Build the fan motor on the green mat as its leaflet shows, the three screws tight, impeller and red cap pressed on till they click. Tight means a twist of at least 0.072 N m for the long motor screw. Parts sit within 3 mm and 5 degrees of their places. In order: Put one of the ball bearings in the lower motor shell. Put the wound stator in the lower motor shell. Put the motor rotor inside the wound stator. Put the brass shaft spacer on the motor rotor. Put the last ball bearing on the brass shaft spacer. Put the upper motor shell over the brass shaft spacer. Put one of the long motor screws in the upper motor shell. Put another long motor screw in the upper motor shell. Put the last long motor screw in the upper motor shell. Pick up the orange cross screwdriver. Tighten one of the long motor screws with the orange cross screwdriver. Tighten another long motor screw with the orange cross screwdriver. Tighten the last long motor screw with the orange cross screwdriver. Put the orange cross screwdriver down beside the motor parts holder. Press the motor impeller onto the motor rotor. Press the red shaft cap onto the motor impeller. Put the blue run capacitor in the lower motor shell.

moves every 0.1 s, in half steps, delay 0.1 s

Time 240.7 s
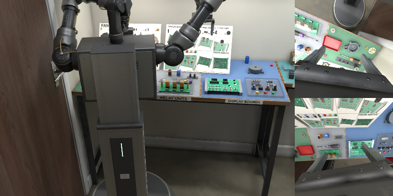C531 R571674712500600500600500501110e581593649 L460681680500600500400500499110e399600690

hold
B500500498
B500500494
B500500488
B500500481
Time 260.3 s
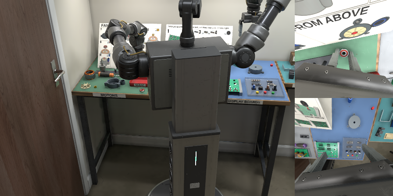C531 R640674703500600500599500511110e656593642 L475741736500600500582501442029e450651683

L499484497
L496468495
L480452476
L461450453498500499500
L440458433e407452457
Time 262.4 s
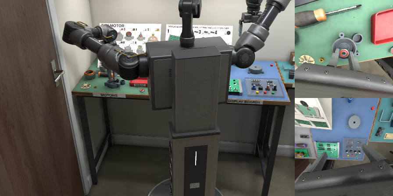C531 R640674703500600500599500511110e656593642 L437731693501600500582499442029e400640650

hold
hold
L502514501
L502530501
L501538503
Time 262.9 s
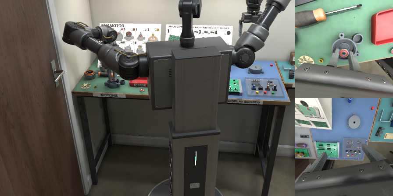C531 R640674703500600500599500511110e656593642 L437733694501600500582499442029e400641650

L500534504
L501522503e505506508
L500512500
hold
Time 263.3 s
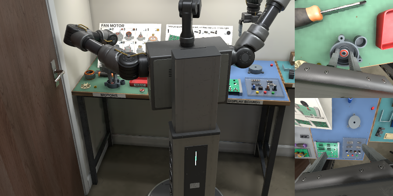C531 R639674703500600500599500511110e656593642 L437739694501600500582499442029e401645652

L500502500
hold
hold
L498502499500500500515
L498502499500500500508
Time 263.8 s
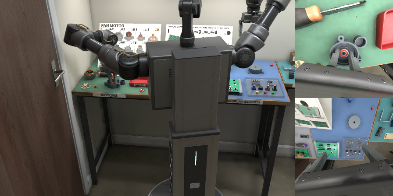C531 R640674703500600500599500511110e656593642 L438739694501600500582499442029e401644652

hold
hold
hold
hold
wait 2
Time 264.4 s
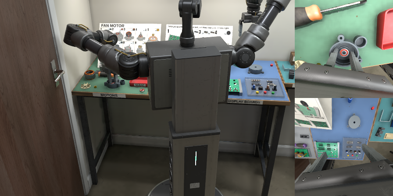C531 R640674703500600500599500511110e656593642 L437739694501600500582499442037e401644652

L500498500
L500496500
L502486501
L500476500
L500468500
L499470497
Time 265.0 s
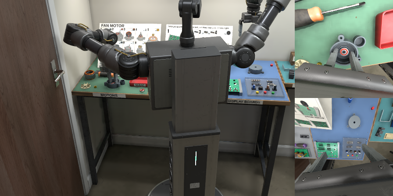C531 R639674703500600500599500511110e656593642 L437737694501600500582499442037e401643652

L501476498
hold
hold
hold
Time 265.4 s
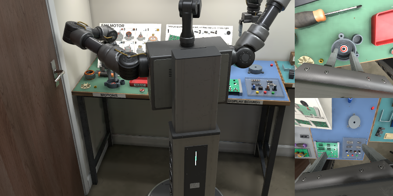C531 R640674703500600500599500511110e656593642 L437732694501600500582499442037e401641650

L489478507499508502540
L473456516495518504540
L446456537494534506540
L420472554492548509533
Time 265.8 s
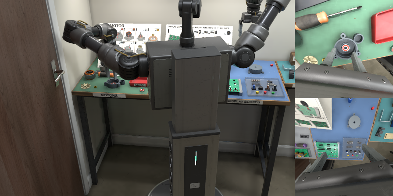C531 R639674703500600500599500511110e656593642 L435728695500600499578500438056e401638650

L405486566491556511500
L400490570492558514500e546484543
L400492570493558515500e551484543
L400490570495558516500e549494542
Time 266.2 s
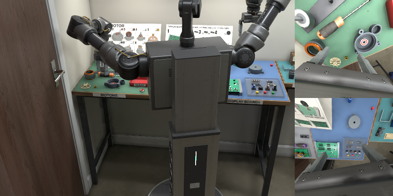C531 R639674703500600500599500511110e656593642 L418724707492600494552499415089e408635656

L404496568498558515500e547508546
L414506562499552513500
L442520541499534509500
L474524519501514506500
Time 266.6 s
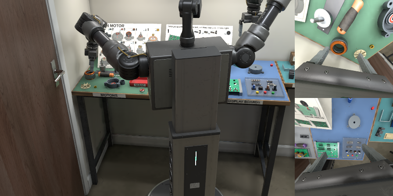C531 R640674703500600500599500511110e656593642 L400723720481598497516500401089e417636664

L493522503
hold
L500504500
hold
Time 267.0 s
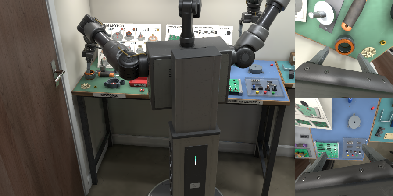C531 R639674703500600500599500511110e656593642 L396727723479598498510500401089e418638666

hold
hold
hold
L504520498498500499500
L508540498e497532508
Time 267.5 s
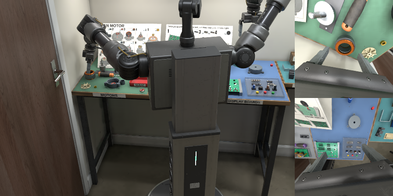C531 R640674703500600500599500511110e656593642 L396727723479598498510501401089e418639666

L507548500e496536507
L500536500e493530503
L498522499e494522501
L499514497e494516499
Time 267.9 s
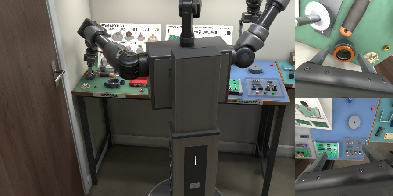C531 R639674704500600500599500511110e656593642 L397735723479598497510500401089e418644667

Le497508501
hold
hold
hold
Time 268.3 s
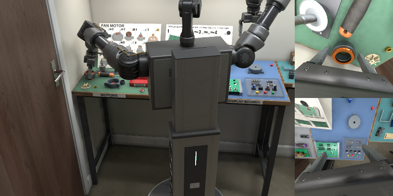C531 R640674703500600500599500511110e656593642 L397737723479598498510500401089e417646667

hold
L500500500500500500470
hold
hold
hold
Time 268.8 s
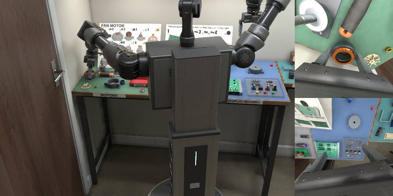C531 R640674703500600500599500511110e656593642 L397737723479598498510500401072e417647667

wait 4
L501482498
L502464489
L507448462
L515444427
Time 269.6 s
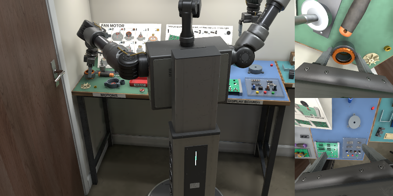C531 R639674704500600500599500511110e656593642 L397735722479598497510499401072e416645666

L520454402500498500500
L524470393500496500500
L536482395
L553484406
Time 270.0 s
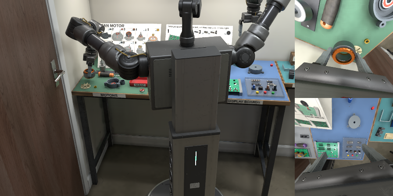C531 R639674703500600500599500511110e656593642 L401727705479598498511500401072e404637652

L580480434500498500500e494478480
L601478461e527464514
L615478489500498500500e550458540
L615482505498498499500e561468554
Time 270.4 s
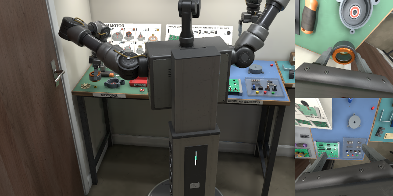C531 R639674703500600500599500511110e656593642 L414724691479598498513501401072e400632646

L605492516498498499500e561482557
L589506515500498500500e558494555
L554514512
L523516505
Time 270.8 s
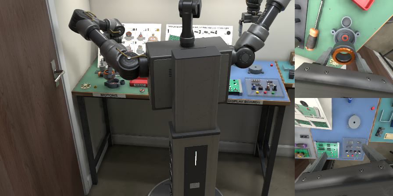C531 R640674703500600500599500511110e656593642 L435723693479598497514500401072e412628656

L505512503
L502508501
L500504500
hold
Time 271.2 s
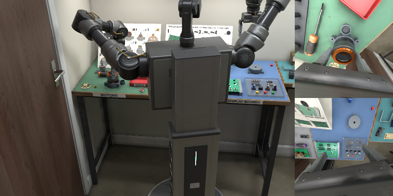C531 R639674703500600500599500511110e656593642 L437726694479598497514500401072e414630659

L502498501
hold
hold
L499494497
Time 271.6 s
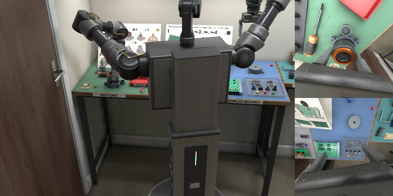C531 R639674703500600500599500511110e656593642 L438727694479598497514500401072e414630659

hold
hold
hold
L501508498
L501520498
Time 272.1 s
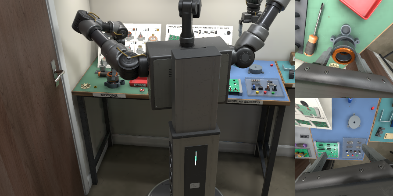C531 R639674703500600500599500511110e656593642 L437727694479598497514500401072e414630659

L501526498
L501520498
L503514499
L502506501
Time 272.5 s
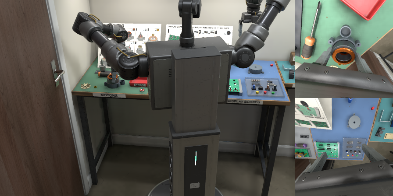C531 R639674704500600500599500511110e656593642 L437732694479598497514500401072e414633661

L500502500
hold
hold
L501500498500500500514
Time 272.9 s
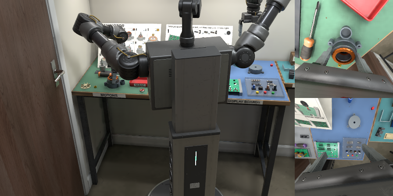C531 R639674703500600500599500511110e656593642 L437733694479598497514500401072e414635661

L501500498500500500509
hold
hold
hold
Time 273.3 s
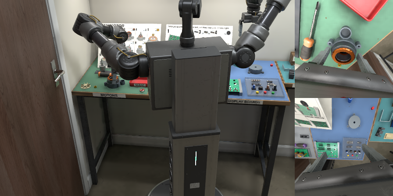C531 R640674703500600500599500511110e656593642 L438733694479598497514500401081e413635661

hold
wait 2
L498484499
L496466502500498500500
L494440513499492497500
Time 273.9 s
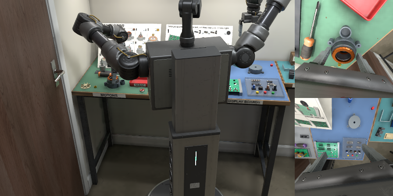C531 R639674703500600500599500511110e656593642 L437731694479598497514500401081e413634661

L488426528500482493500
L473432556504466486500
L458452582507454481500e500490496
L448466604508446479500
